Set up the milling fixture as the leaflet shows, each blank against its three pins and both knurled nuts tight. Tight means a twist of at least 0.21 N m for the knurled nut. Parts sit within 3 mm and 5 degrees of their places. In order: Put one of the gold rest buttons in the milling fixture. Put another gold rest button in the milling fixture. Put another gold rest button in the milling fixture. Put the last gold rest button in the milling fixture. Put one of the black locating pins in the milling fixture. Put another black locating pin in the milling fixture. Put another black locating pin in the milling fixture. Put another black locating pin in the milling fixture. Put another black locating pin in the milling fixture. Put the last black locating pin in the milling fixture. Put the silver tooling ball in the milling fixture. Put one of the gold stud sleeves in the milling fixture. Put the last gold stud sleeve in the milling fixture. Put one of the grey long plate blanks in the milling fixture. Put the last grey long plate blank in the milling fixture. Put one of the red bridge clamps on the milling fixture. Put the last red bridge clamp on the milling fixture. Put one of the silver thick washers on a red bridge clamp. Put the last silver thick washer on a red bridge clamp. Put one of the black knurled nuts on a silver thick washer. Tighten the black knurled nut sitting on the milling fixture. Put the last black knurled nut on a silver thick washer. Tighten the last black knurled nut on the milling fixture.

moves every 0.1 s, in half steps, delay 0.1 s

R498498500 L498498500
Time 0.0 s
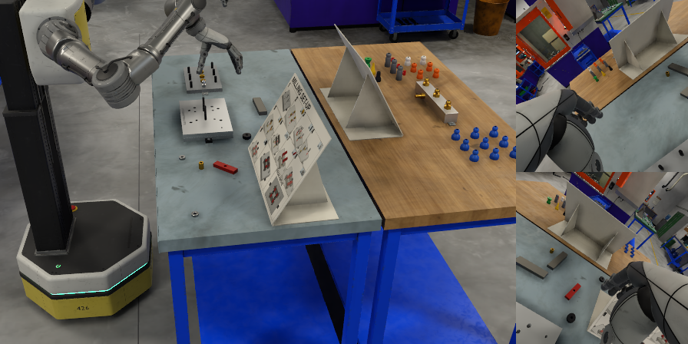C532 R468690706500600500599500512104t509490633i525612635m507613635r489613631e402670632 L451680841500600500401500489104t509510633i525388635m507387635r489387631e377659908

B499497500
B496490501
B492479502
B487468503
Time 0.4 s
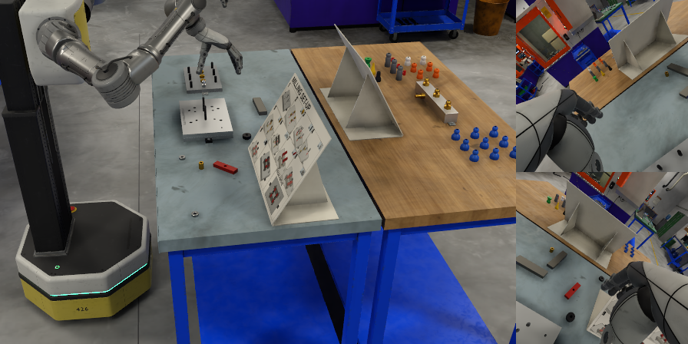C532 R467690703500600499599500512104t509490633i525612635m507613635r489613631e401670627 L450681839500600500401500489104t509510633i525388635m507387635r489387631e376659904

B484458504
B481451505
B478444506
B476439506
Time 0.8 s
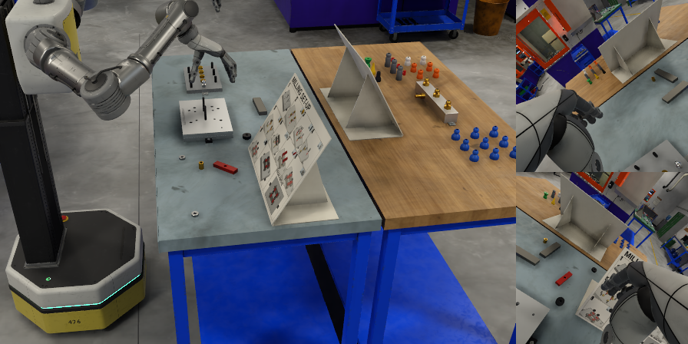C532 R462690683500600500599500513104t509490633i525612635m507613635r489613631e398670608 L443680818500600500401500487104t509510633i525388635m507387635r489387631e368659884

B476436506
B475436506
B475437506
B477440506
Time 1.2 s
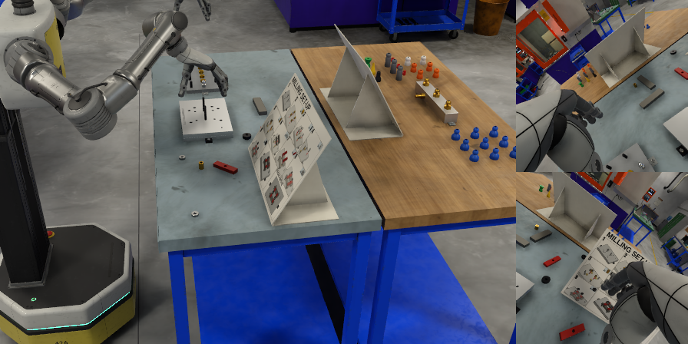C532 R456690658500600500599500515104t509490633i525612635m507613635r489613631e393670582 L435680793500600500401500485104t509510633i525388635m507387635r489387631e359659858

B479445505
B481452504
B484460504
B488470503
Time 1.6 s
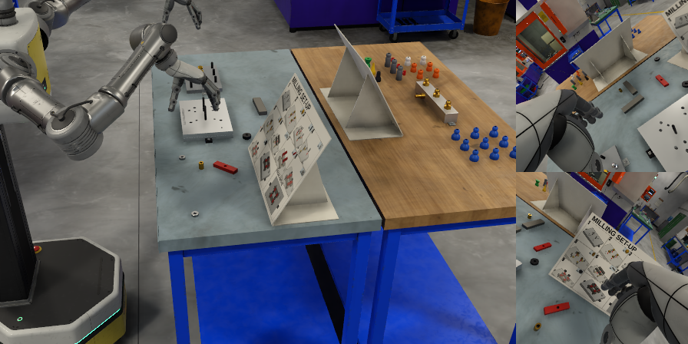C532 R452690638500600500599500516104t509490633i525612635m507613635r489613631e390670562 L429680772500600501401500484104t509510633i525388635m507387635r489387631e352659837

B493480502
B497491501
hold
hold
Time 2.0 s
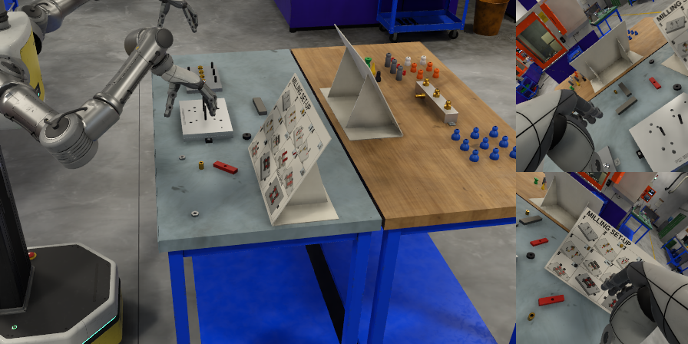C532 R451690634500600500599500517104t509490633i525612635m507613635r489613631e390670557 L428680768500600500401500484104t509510633i525388635m507387635r489387631e350659832

hold
hold
hold
hold
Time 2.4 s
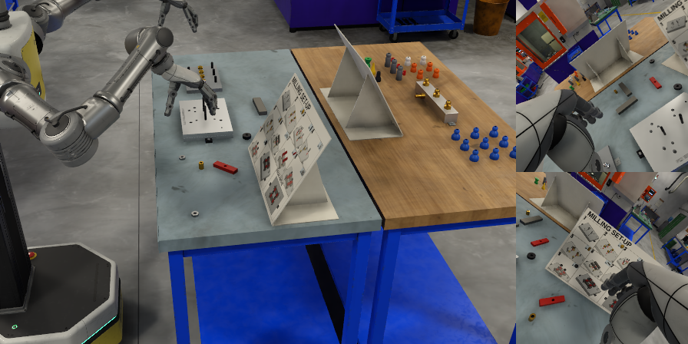C532 R451690634500600500599500517104t509490633i525612635m507613635r489613631e390670557 L428680768500600500401500484104t509510633i525388635m507387635r489387631e351659832

hold
hold
hold
hold
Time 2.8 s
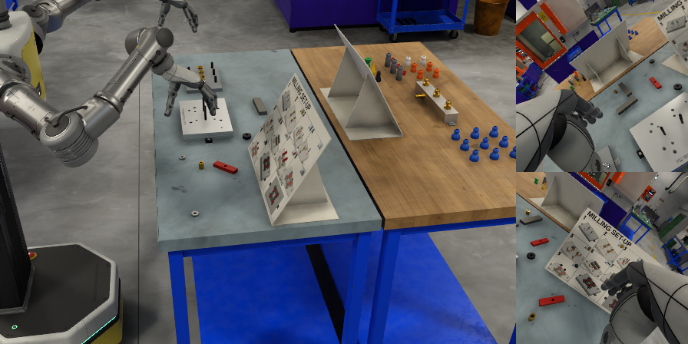C532 R451690634500600500599500517104t509490633i525612635m507613635r489613631e390670557 L428680768500600500401500484104t509510633i525388635m507387635r489387631e351659832

hold
Li498500500m499513501r500507501
Li495500500m498546486r499535497
Li493500500m499558464r499565471
Li494500500m501546451r500557448
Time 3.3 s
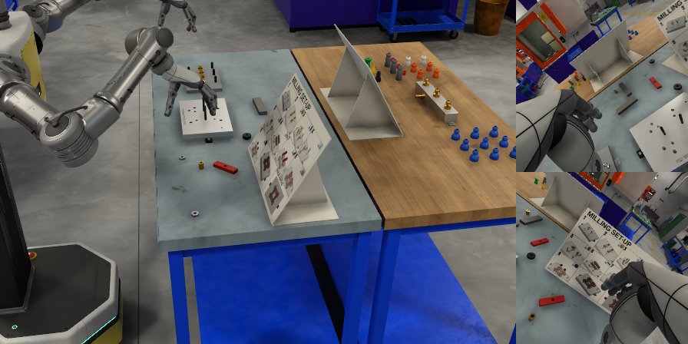C532 R451690634500600500599500517104t509490633i525612635m507613635r489613631e390670557 L428680768500600500401500484084t509510633i520387635m505433621r489427626e351659832

Lm502520464r500530447
Lm501506484r501506473
Lm501502493r501501492
Lm500500495r501500496
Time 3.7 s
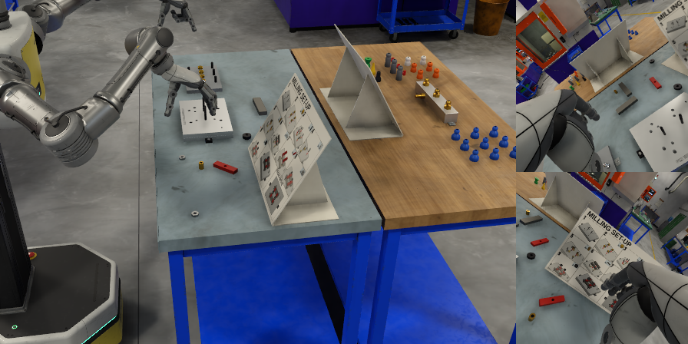C532 R451690634500600500599500517104t509490633i525612635m507613635r489613631e390670557 L428680768500600500401500484073t509510633i517388634m507453584r489457576e351659832

hold
hold
Lr500500499
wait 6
L507532529500498500500t500497501i499506501
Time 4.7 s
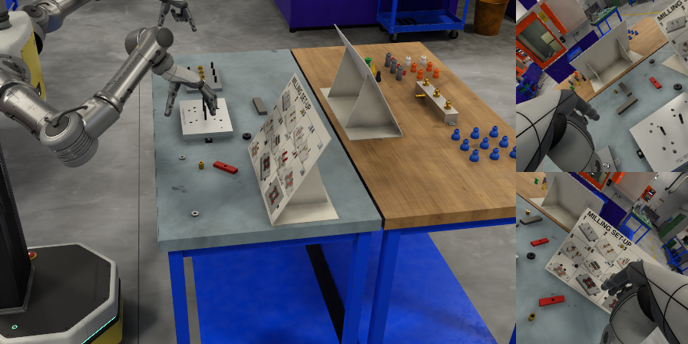C532 R451690634500600500599500517104t509490633i525612635m507613635r489613631e390670557 L428680768500600500401500484074t509510633i517388634m507453581r489457572e351659832

L517568562500494498500t501493501i499509501
L524590583500488498500t502490501i500511501
L523598587501484498500t502490500i500510500
L525602586501480496500t501491500i500510498
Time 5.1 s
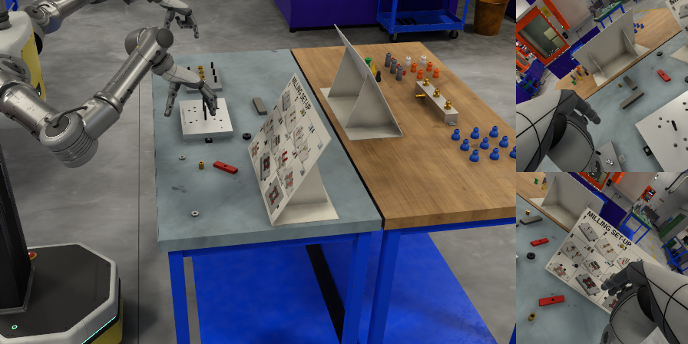C532 R451690634500600500599500517104t509490633i525612635m507613635r489613631e390670557 L432694781500600500402500478059t510501634i516399635m507453581r489457572e343667836

L525602585502478493500t502491498i500511494
L524604583503476495500t502490494i500510491
L524606583503476495500t502490491i500510490
L523608579503478495500t502491490i500509494e491552498
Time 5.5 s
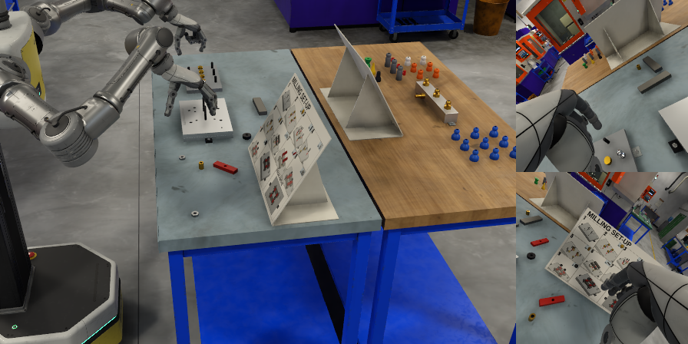C532 R451690634500600500599500517104t509490633i525612635m507613635r489613631e390670557 L438716798502600501407502463039t513488631i516414628m507453581r489457572e337678837

L520608573503480495500t502491493i501510497e495554495
L515598560501486496500t502490497i501504500e495548495
L510584543501492498500i500504500
L506566523t501495500i500503500
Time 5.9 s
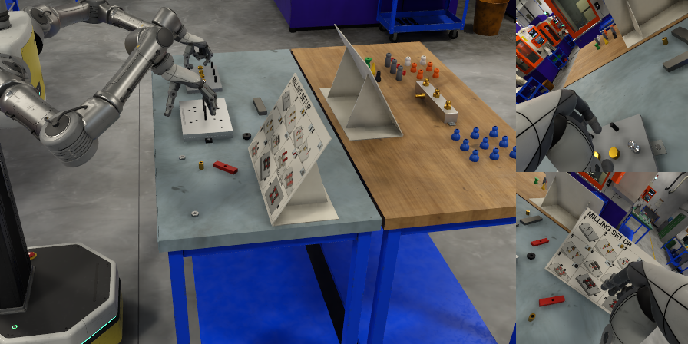C532 R451690634500600500599500517104t509490633i525612635m507613635r489613631e390670557 L442737813504600502412504452022t515477622i517423624m507453581r489457572e336687836

L502550508t499505502i500501500
L498528500t499501500i501507498m500500498r500500498
Lt500498499i500501500m500501500r500500499
Lt501494498i501503499m500501500
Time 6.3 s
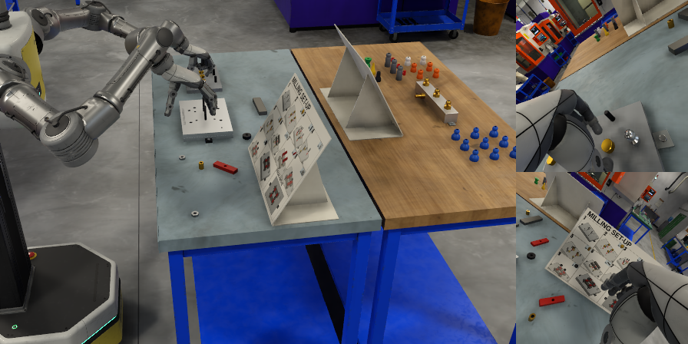C532 R451690634500600500599500517104t509490633i525612635m507613635r489613631e390670557 L443746814504600502413505451020t515477623i518428623m507453579r489457571e335691836

Lt501488497i501507498m500500498r500500498
Lt500498500i499499500m500499500r500500501
hold
L498496500i499495502m500500502
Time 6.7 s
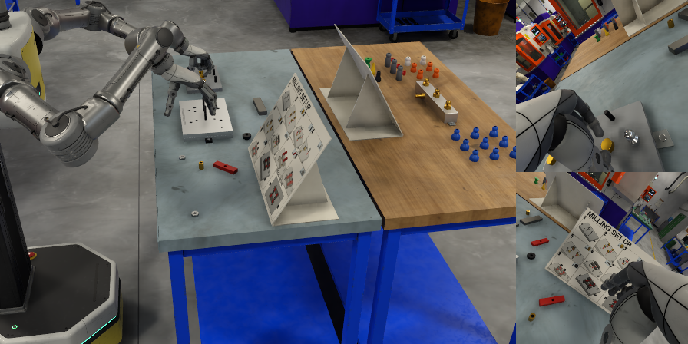C532 R451690634500600500599500517104t509490633i525612635m507613635r489613631e390670557 L443746814504600503413505451011t517469621i518430622m507453579r489457570e335691836

hold
L498496499
hold
hold
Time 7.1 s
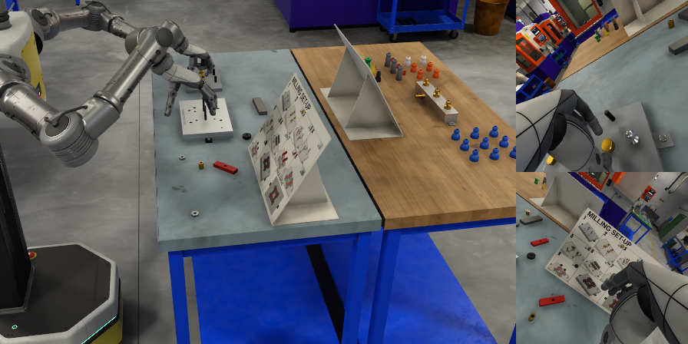C532 R451690634500600500599500517104t509490633i525612635m507613635r489613631e390670557 L443746814504600503413505451016t516472622i517426624m507453580r489457571e335691836

hold
L500512502
L503526505
L503526503
L500516500
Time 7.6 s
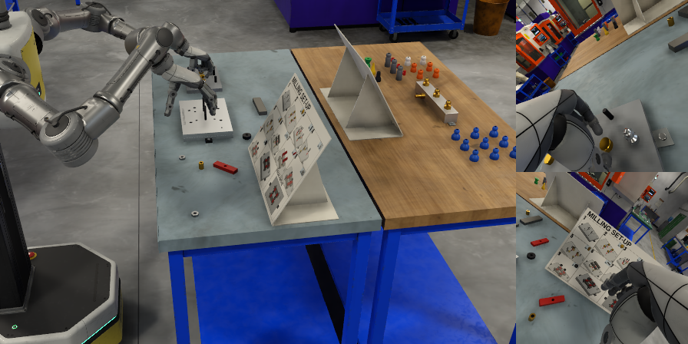C532 R451690634500600500599500517104t509490633i525612635m507613635r489613631e390670557 L444749815504600503413505451016t516472622i517426624m507453580r489457571e336693835

L498506499
hold
hold
Lt500501501
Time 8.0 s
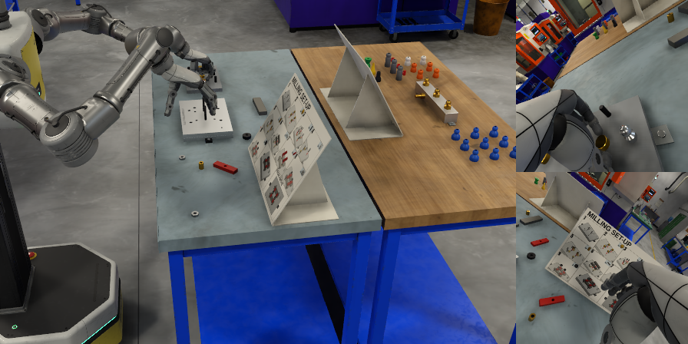C532 R451690634500600500599500517104t509490633i525612635m507613635r489613631e390670557 L444751815504600503413505451015t516471622i517427624m507453580r489457571e336694835

Lt500499501i500502500
Lt501496501i501505500
Li501505500
Lt501495500i501505500
Lt501495500i500501500
Lt501495500
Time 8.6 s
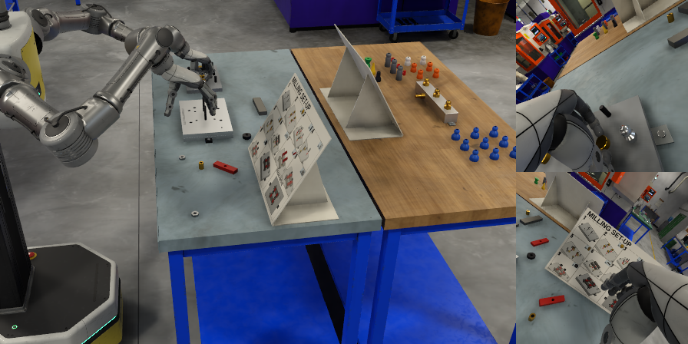C532 R451690634500600500599500517104t509490633i525612635m507613635r489613631e390670557 L444751815504600503413505451008t517467622i518431624m507453580r489457571e336694835

Lt501495500
Lt500499500i500502499
Lt500497499i501506498m500500498r500500498
Li501507498m500500496r500500497
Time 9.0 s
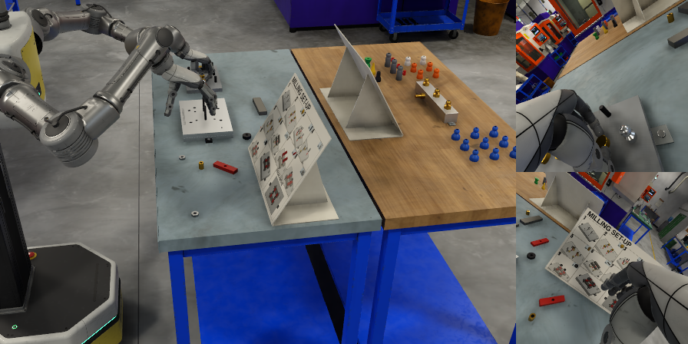C532 R451690634500600500599500517104t509490633i525612635m507613635r489613631e390670557 L444751815504600503413505451005t517464622i518431624m507453580r489457571e336694835

Lt500496499r500500497
Lt500496499m500500497r500500497
L498490499t500496499m500500497r500500497
L498480499t500496499m500500497r500500497
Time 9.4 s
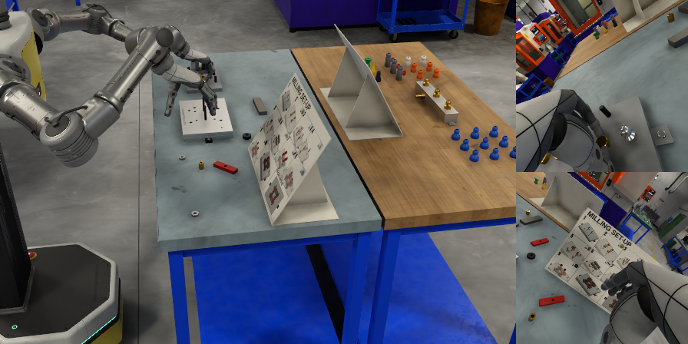C532 R451690634500600500599500517104t509490633i525612635m507613635r489613631e390670557 L444751815504600503413505451005t517464622i518432624m507453576r489457567e336694835

L499464496t500496499m500500497r500500497
L497454488t500496499m500500497r500499497
L498446466500498498500
L497442437500496500500t500496498m500499498e531486492
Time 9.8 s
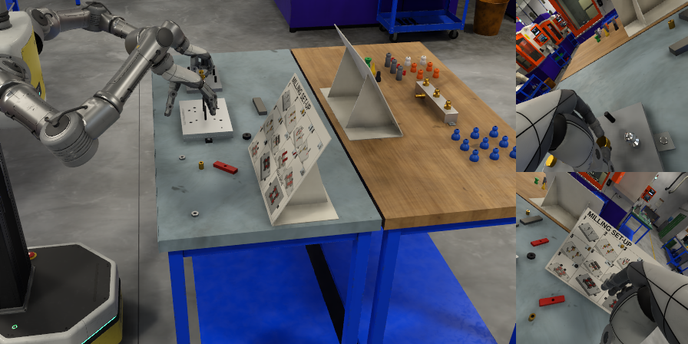C532 R451690634500600500599500517104t509490633i525612635m507613635r489613631e390670557 L444743814504600503413505451005t517464622i518432624m507453572r489456563e337690835

L497448404500494500500t500496498m500499498r500499499e551498481
L497458379500492500500e569514469
L496472365500488502500e586528454
L495480363500488502500e593534442
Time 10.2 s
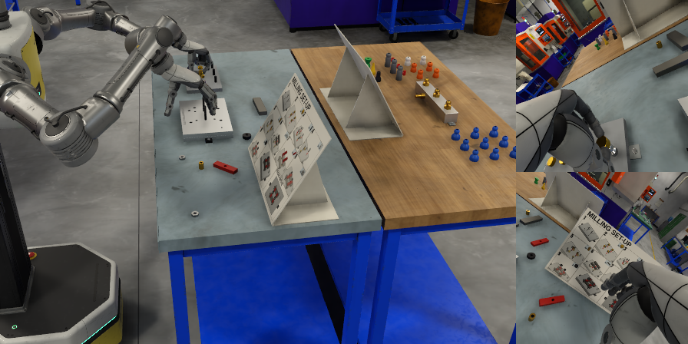C532 R451690634500600500599500517104t509490633i525612635m507613635r489613631e390670557 L443734793505600503416506447006t517464622i518432624m507452570r489455562e349692830

L495492361500488502500e596538431
L495500361500488502500e598538420
L496510365500490502500e592540414
L495518371500492500500e582524416
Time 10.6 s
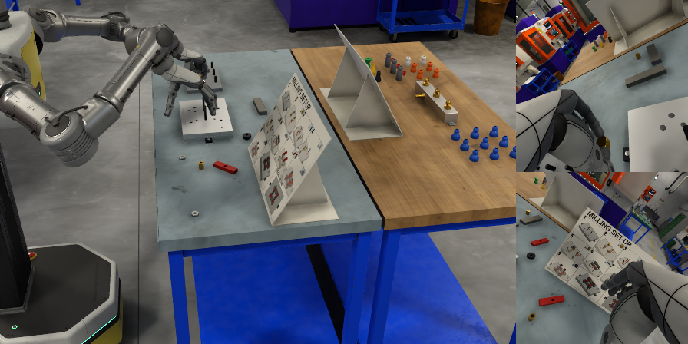C532 R451690634500600500599500517104t509490633i525612635m507613635r489613631e390670557 L443733765505600503421506439006t517464622i518433624m507452570r489455562e368700815

L495528396e565498437
L496532427500498500500e549480457
L497536462e527488475
L499534486
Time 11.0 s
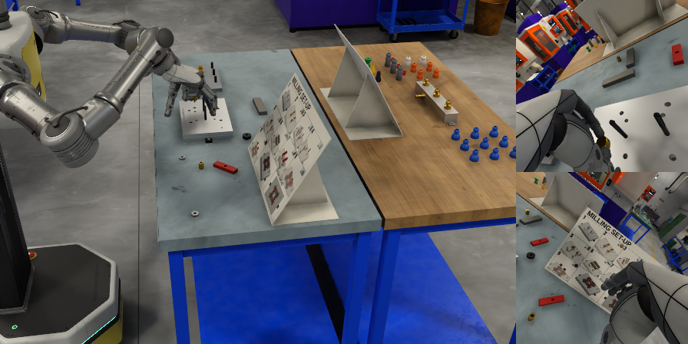C532 R451690634500600500599500517104t509490633i525612635m507613635r489613631e390670557 L442739745505600504423506437006t517464622i518433624m507452570r489455562e378699805

L497520497498500500500
hold
hold
hold
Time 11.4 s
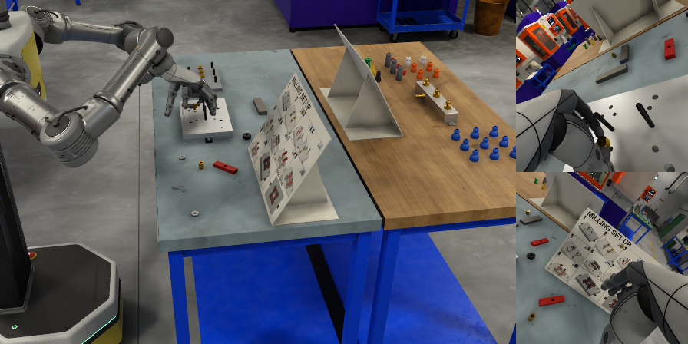C532 R451690634500600500599500517104t509490633i525612635m507613635r489613631e390670557 L442743744504600504423506437006t517464622i518433624m507452570r489455562e378700804

L499500502
hold
L499504502
L499508502
L499510502
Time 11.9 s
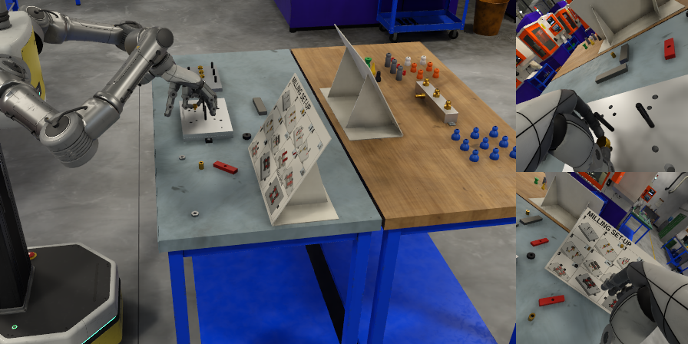C532 R451690634500600500599500517104t509490633i525612635m507613635r489613631e390670556 L442744744504600504423505437006t517464622i518433624m507452570r489455562e378701804

L499508502
L498506500
L498506500
L498504500
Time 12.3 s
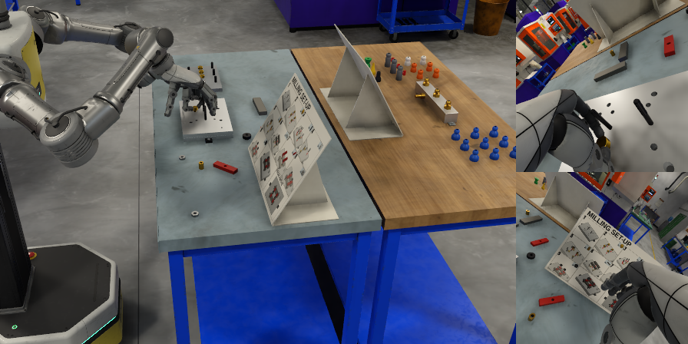C532 R451690634500600500599500517104t509490633i525612635m507613635r489613631e390670556 L442746744504600504423505437006t517464622i518433624m507452570r489455562e377702804

hold
hold
hold
hold
L497498503
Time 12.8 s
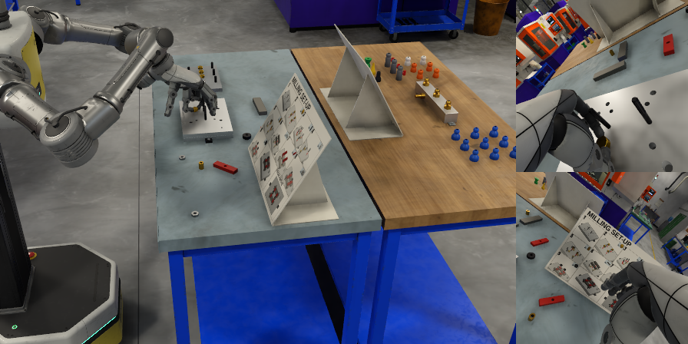C532 R451690634500600500599500517104t509490633i525612635m507613635r489613631e390670557 L443746744504600504423505437006t517464622i518433624m507452570r489455562e377702804

hold
L497500503
hold
hold
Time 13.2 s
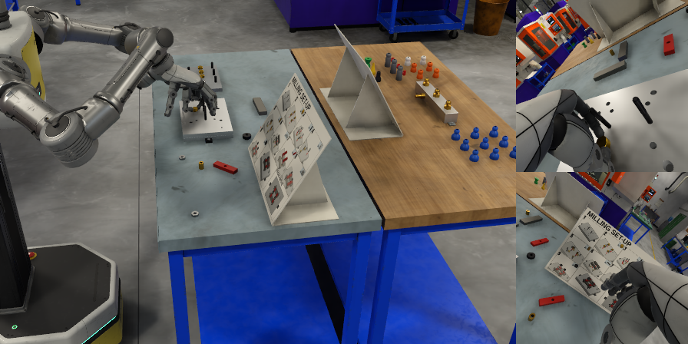C532 R451690634500600500599500517104t509490633i525612635m507613635r489613631e390670557 L442747744504600504423505437006t517464622i518433624m507452570r489455562e377702804

hold
L498502500t500498500i500502499
L498504500t500500501i500501500
L497504503t500501500i500499500
